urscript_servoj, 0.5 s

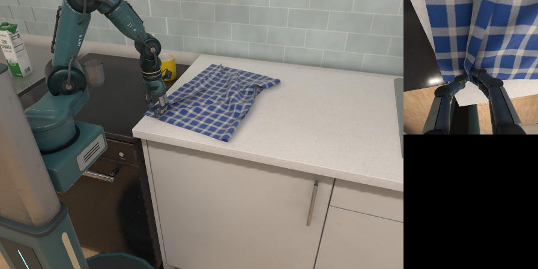R joints -12 56 16 132 -3 31 57, 374 -148 78, -1 -3 -100, -16 -99 3, 0, tips 0 -8 124, 10 4 125, -10 6 125. Torso joints 695. Camera -503 -665 699, 75 31 -58, 36 -93 -4
servoj([-0.2101, 0.9791, 0.2791, 2.3000, -0.0460, 0.5462, 0.9994])
rq_move(255)
set_thumb([0.000, -0.008, 0.124])
set_index([0.010, 0.004, 0.125])
set_middle([-0.010, 0.006, 0.125])
set_torso([0.695])

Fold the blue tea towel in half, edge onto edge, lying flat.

servoj([-0.1752, 0.9646, 0.2358, 2.2554, -0.0102, 0.6399, 0.9476])
set_thumb([0.000, 0.023, 0.103])
set_index([0.010, -0.020, 0.109])
set_middle([-0.010, -0.019, 0.110])
